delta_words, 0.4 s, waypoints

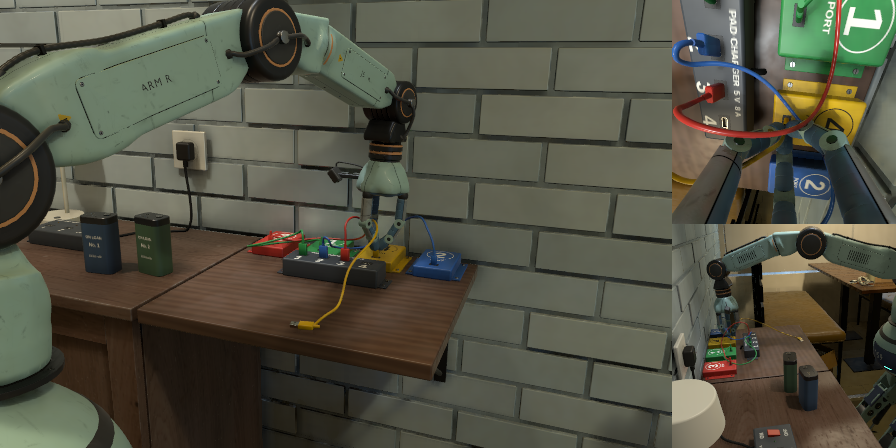R 80 307 1016, -6 100 -6, 71 8 70, 0, tips 0 -7 148, 9 5 148, -4 3 147. Base. Camera 1159, 0 26 97, 100 -1 0

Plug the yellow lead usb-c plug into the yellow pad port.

R right 0 open 26t500486498i510506498m486507499
